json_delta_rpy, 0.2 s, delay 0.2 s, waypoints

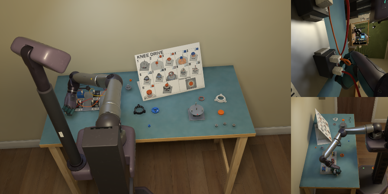R 455 350 12, -20 60 -78, -94 -33 -1, 2, tips 18 34 106, 18 57 108, 7 45 63, -10 41 57, -22 41 52. Base. Camera -791 -227 1429, 69 4 -72, -1 -100 -7

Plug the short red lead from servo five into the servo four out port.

{"arm": {"position": {"x": -4.0, "y": -5.5, "z": 22.4}, "rotation": {"roll": -2.3, "pitch": -0.8, "yaw": 0.0}, "grip": 0.00, "thumb": {"thumb_x": 0.7, "thumb_y": 6.2, "thumb_z": -2.9}, "index": {"index_x": 1.0, "index_y": -5.7, "index_z": -2.5}, "middle": {"middle_x": 0.0, "middle_y": -0.3, "middle_z": 0.7}, "ring": {"ring_x": -0.1, "ring_y": 0.2, "ring_z": -0.1}, "little": {"little_x": 0.2, "little_y": 0.4, "little_z": -0.4}}, "base": {"forward": 0.2, "left": -0.2, "turn_left": 0.0}}
